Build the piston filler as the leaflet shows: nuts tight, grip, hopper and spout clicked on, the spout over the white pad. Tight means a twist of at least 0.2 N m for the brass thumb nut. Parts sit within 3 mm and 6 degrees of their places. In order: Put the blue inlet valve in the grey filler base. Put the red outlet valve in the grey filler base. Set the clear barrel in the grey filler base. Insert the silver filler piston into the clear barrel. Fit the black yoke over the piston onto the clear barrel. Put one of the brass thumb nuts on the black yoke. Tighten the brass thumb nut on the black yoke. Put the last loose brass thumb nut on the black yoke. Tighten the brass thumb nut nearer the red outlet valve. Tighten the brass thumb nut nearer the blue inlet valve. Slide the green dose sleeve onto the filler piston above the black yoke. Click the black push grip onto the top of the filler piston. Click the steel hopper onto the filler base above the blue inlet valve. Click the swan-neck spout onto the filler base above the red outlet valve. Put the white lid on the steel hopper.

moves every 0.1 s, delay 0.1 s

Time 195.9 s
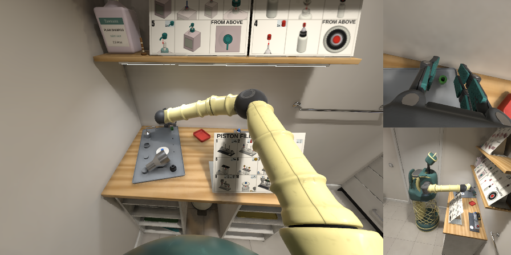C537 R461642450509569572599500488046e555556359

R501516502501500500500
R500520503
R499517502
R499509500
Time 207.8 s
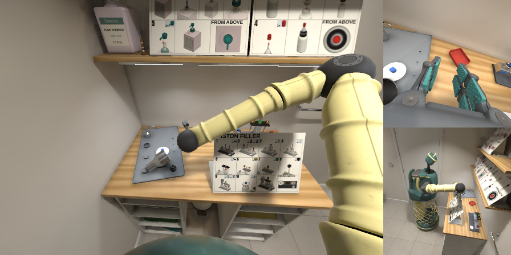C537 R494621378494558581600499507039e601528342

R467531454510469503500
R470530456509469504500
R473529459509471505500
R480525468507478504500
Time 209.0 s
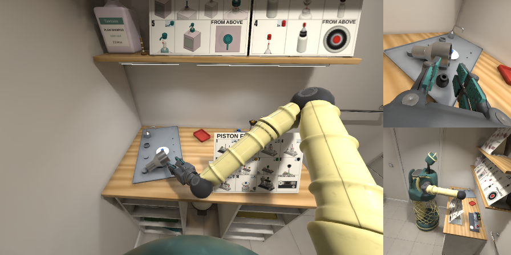C537 R477640353444541572579500561039e602551349

hold
R500500500
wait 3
R497509503
R494517506
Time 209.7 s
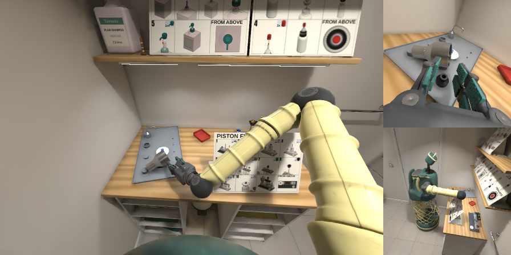C537 R476642354444541572579500561039e602552350

R493516508
R494509508
R497503504
hold
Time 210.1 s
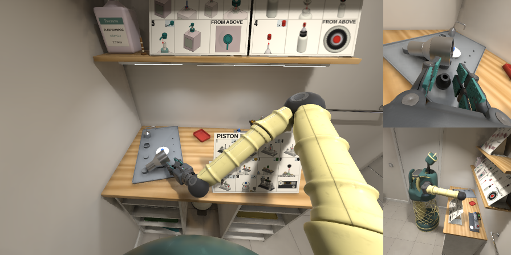C537 R474646357444541572579500561039e600556351

hold
R500500500500500500489
hold
hold
hold
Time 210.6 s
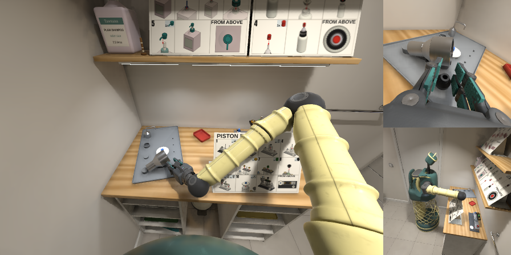C537 R474646357444541572579500561028e600556351

R499500500500500500483
hold
hold
hold
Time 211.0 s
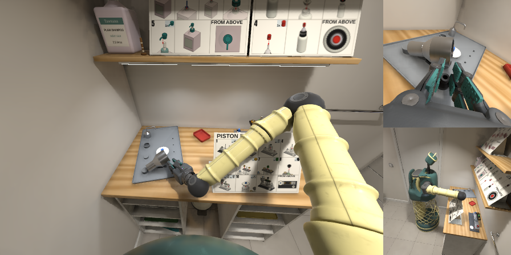C537 R474646357444541572579500561020e600556351

R500496499
R500488499
R500483500
R499482501
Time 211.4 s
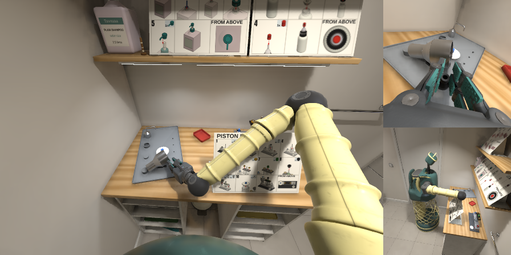C537 R474642357444541572579500561020e600553350

R499488501
R500494500
R500499500
R500500500e498498500
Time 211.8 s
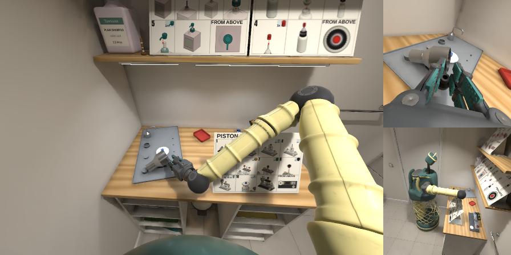C537 R474639357444541572579500561020e601550349

hold
hold
R505497504495504497500
R510494509490509493500
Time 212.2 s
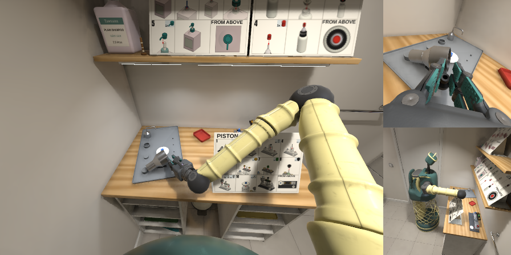C537 R475639357446543572580500560020e600547349

R510492515485514490500
R508493520482517489500
R503496527480518489500
R498498531478519491500
